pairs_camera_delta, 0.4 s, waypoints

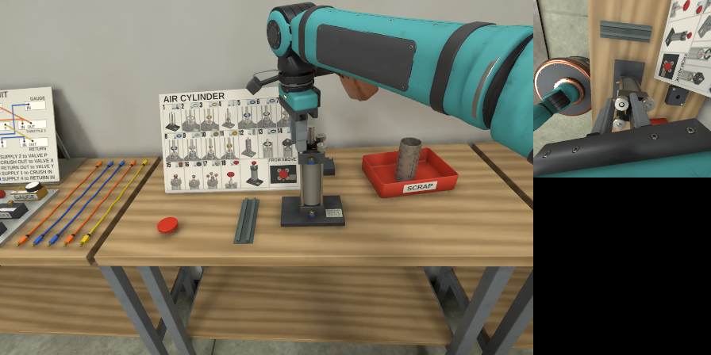R 70 -79 669, 9 83 55, -24 -52 82, 28. Base. Camera 539, -9 -83 -56

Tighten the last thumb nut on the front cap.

position x=+3 y=+1 z=-3 rotation rx=-5.0 ry=-50.6 rz=-33.7 grip=-1 | base forward=+0 left=+0 turn_left=+0.0
